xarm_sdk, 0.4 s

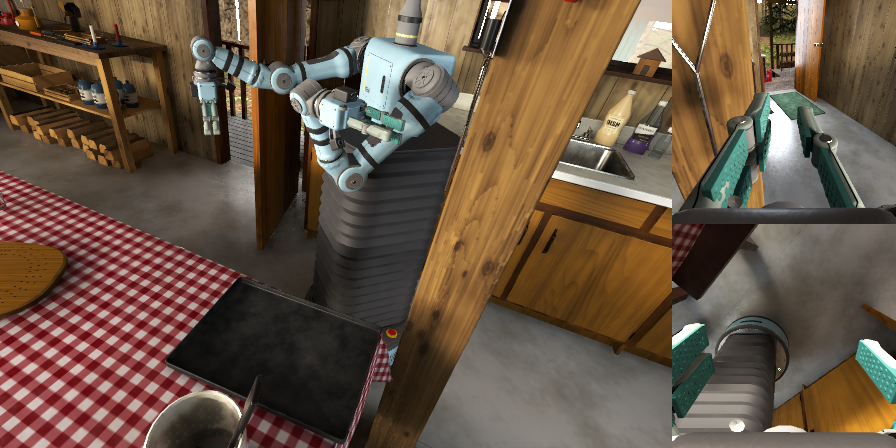R 552 -212 265, 0 0 -100, 0 -100 0, 120. L 265 404 475, -41 91 -1, 91 41 0, 24. Camera 600 954 698, -34 -75 -57, -93 35 10
right.set_servo_cartesian([552.2, -211.7, 265.4, 180.0, 0.0, 0.0])
right.set_gripper_position(849)
left.set_servo_cartesian([264.9, 403.9, 475.0, 174.5, -89.4, 119.9])
left.set_gripper_position(173)

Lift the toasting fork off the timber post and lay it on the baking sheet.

right.set_servo_cartesian([552.8, -211.7, 224.1, 180.0, 0.0, 0.0])
right.set_gripper_position(850)
left.set_servo_cartesian([264.9, 403.9, 475.2, 156.7, -89.7, 137.6])
